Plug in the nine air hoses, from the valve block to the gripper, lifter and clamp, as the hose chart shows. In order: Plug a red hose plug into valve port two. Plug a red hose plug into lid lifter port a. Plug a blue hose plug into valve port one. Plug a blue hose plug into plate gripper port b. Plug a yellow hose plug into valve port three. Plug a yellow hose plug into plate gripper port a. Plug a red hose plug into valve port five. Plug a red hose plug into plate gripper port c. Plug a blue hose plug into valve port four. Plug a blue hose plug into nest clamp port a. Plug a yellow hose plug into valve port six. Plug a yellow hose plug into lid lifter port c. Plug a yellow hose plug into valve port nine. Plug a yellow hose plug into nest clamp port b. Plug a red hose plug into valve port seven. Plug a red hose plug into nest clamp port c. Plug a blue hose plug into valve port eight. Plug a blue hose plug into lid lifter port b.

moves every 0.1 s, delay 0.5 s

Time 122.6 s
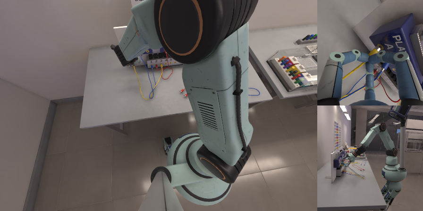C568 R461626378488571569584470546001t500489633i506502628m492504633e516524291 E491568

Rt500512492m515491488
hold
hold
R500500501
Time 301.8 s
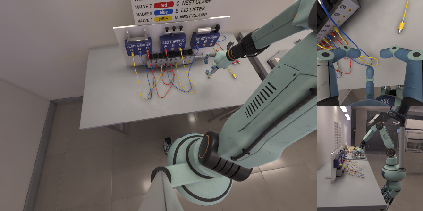C568 R579631361474592530558540429044t500470633i526515632m474515632e566515286 E491568

R510522511495490491500
R507523508497493493500
R504519505499496496500
R502514502499498498500
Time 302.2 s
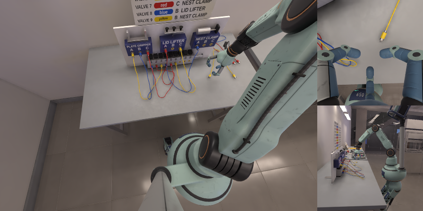C568 R591640366486598510580517443044t500470633i526515632m474515632e571524298 E491568

R501507500
hold
R500500500
hold
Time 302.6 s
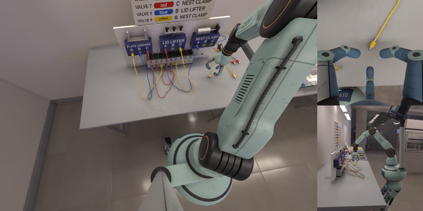C568 R596650371498600501590502456044t500470633i526515632m474515632e572533308 E491568

R500501500
R500508499
R500515499501501500500
R500519499501502500500
R500518499
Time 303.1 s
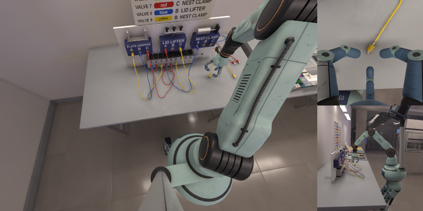C568 R597653372500600500590500457044t500470633i526515632m474515632e572535310 E491568

R500515499500501500500
R500512499
R499509500
R499505500
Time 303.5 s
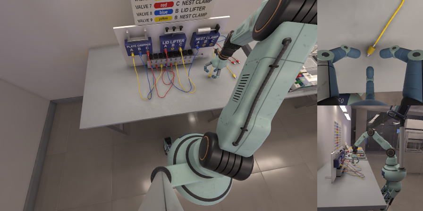C568 R597658371500600500590500456044t500470633i526515632m474515632e573537311 E491568

R500502500
hold
hold
hold
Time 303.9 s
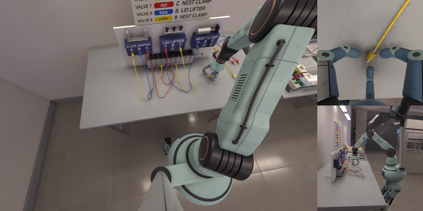C568 R597664371500600500589500455044t500470633i526515632m474515632e574540314 E491568

R500501501
R501502501
R501504500
R500506500
R500506500
Rt500507500i496498500m504498500
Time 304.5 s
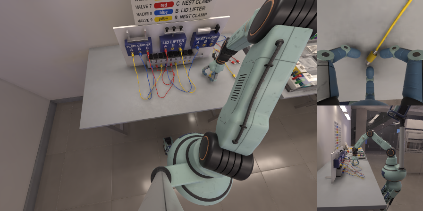C568 R597665371500600500589500455044t500470633i526515632m474515632e574541314 E491568

Rt500506500
Rt500505500
Rt500503500i496498500m504498500
Ri496498501m504498501
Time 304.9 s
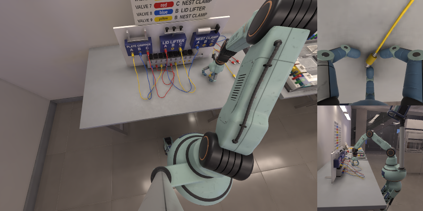C568 R597667371500600500589500455044t500470632i526515632m474515632e574542315 E491568

hold
Rt500502501i496498501m504498501
Rt500503500i496498500m504498500
Rt500503500i496497500m499500500
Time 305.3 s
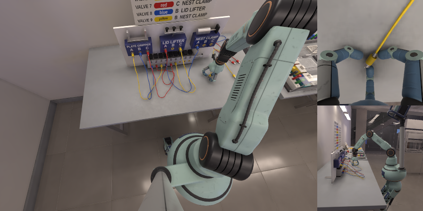C568 R597667372500600501589500455035t500476632i522513632m478513632e574542315 E491568

Rt500503500i496497500
R500501499t500503501i496498501
Rt500499500i500499500m501500500
R500502499t500501499i498499498m505498499
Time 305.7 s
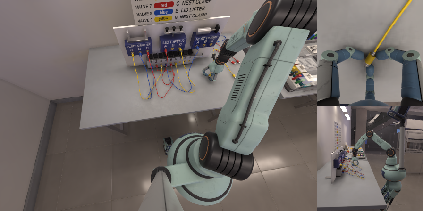C568 R597667372500600501589500455026t500478632i518511632m482511632e574542315 E491568

Rt500503498i495497496m508496497
Rt500504497i494497496m507496496
Rt500505498i495496497m505496497
Rt500505498i497497499
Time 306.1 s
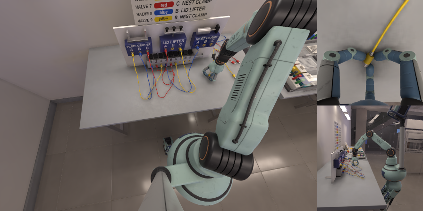C568 R597667371500600501589500455022t500482633i514509633m481511632e574542315 E491568

R500501500t500503499i501499501m501497499
R500502500i501498501m502496499
Rt500504498i500497499m503495498
Ri498496499
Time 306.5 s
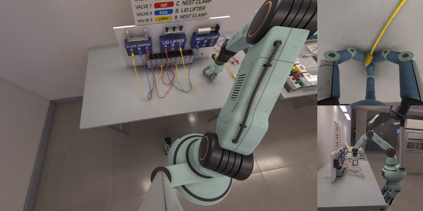C568 R597667371500600501589500455017t500482631i511507630m486510631e574542315 E491568

Rm504494498
Ri499497499
hold
hold
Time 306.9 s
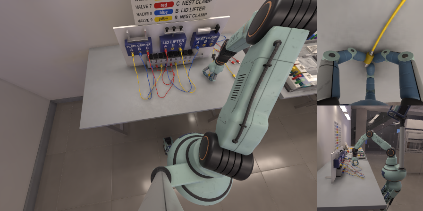C568 R597667371500600501589500455017t500482631i511507631m485510631e574542315 E491568

R500497500t500506497i498495498m504494496
R500493500m504493496
R500488500i499496499m503494497
R500486499500501500500t500505498i501497500m502495498
R502489495499505500500
R505493490499509500500t500506497m502495498
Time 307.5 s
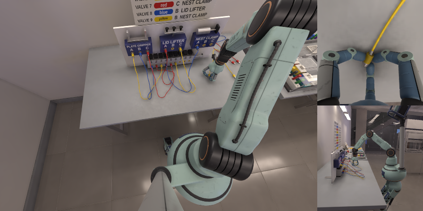C568 R597667371500600500589500455016t500482631i510507630m486509631e574542315 E491568

R508494486499514500500
R509495482499517500500
R507499481499519500500
R504505481500519500500
